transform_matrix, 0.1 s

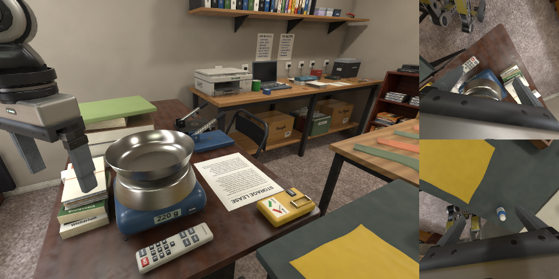R 293 -300 192, 0 0 -100, 0 -100 0, 110. L 271 346 246, 0 0 -100, 0 100 0, 110. Base. Head 23 26. Camera 124 35 429, 83 35 -44, 38 -92 0
right matrix: 1.000 -0.002 0.003 0.293 -0.002 -1.000 0.002 -0.300 0.003 -0.002 -1.000 0.192; gripper: 0.110
left matrix: -1.000 0.000 -0.001 0.271 0.000 1.000 0.000 0.346 0.001 0.000 -1.000 0.246; gripper: 0.110
base: 0.000 0.000 0.000
head: 0.395 0.459

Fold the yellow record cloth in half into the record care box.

right matrix: 1.000 -0.002 0.002 0.293 -0.002 -1.000 0.001 -0.301 0.002 -0.001 -1.000 0.192
left matrix: -1.000 0.000 0.000 0.271 0.000 1.000 0.000 0.346 0.000 0.000 -1.000 0.246
base: 0.017 -0.002 -0.127
